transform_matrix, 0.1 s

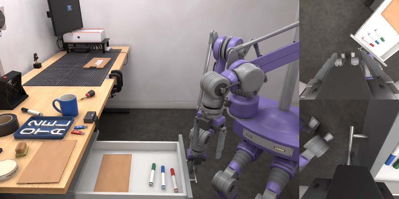R 302 -189 18, -12 -13 -98, 71 -71 1, 12. L 440 -58 304, 0 0 -100, 0 -100 0, 80. Camera 1007 260 801, -61 -65 -44, -73 69 -1
right matrix: 0.697 0.707 -0.118 0.302 0.694 -0.707 -0.134 -0.189 -0.178 0.011 -0.984 0.018; gripper: 0.012
left matrix: 1.000 0.001 -0.003 0.440 0.001 -1.000 0.000 -0.058 -0.003 0.000 -1.000 0.304; gripper: 0.080

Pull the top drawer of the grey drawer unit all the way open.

right matrix: 0.696 0.707 -0.124 0.299 0.696 -0.707 -0.127 -0.186 -0.177 0.002 -0.984 0.016; gripper: 0.006
